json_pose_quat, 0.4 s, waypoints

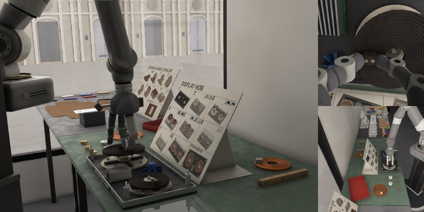R 260 -285 940, -2 -3 -100, 62 79 -3, 15, tips 0 -23 174, 30 99 175, 0 16 177, -30 97 175. Base. Camera -724 -929 1292, 87 46 -19, 46 -89 -4
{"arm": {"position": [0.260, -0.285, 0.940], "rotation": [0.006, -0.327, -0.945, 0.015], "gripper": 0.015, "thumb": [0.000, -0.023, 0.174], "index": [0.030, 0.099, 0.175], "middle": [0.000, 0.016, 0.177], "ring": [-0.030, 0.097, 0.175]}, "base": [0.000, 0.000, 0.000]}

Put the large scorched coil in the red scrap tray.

{"arm": {"position": [0.304, -0.261, 0.990], "rotation": [0.004, -0.389, -0.921, 0.012], "gripper": 0.000, "thumb": [0.000, 0.004, 0.161], "index": [0.030, 0.096, 0.176], "middle": [0.000, -0.029, 0.150], "ring": [-0.030, 0.095, 0.176]}}
